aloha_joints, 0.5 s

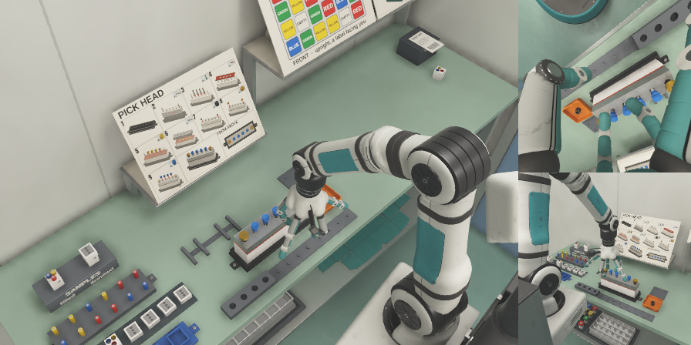R joints 13 5 133 1 42 -5, 421 -81 221, 0 1 -100, 99 -14 0, 60, tips 0 -38 146, 113 -36 129, 23 31 147, -22 30 146, -113 -36 129. Torso joints 791. Camera -5 597 1409, 41 -48 -78, -76 -65 0
[0.226, 0.087, 2.320, 0.010, 0.733, -0.095, 0.38, 0.000, -0.038, 0.146, 0.113, -0.036, 0.129, 0.023, 0.031, 0.147, -0.022, 0.030, 0.146, -0.113, -0.036, 0.129, 0.791]

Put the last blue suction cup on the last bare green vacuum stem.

[0.230, 0.081, 2.329, 0.004, 0.734, -0.095, 0.38, 0.000, -0.038, 0.146, 0.113, -0.036, 0.129, 0.023, 0.031, 0.147, -0.023, 0.031, 0.146, -0.113, -0.036, 0.130, 0.791]
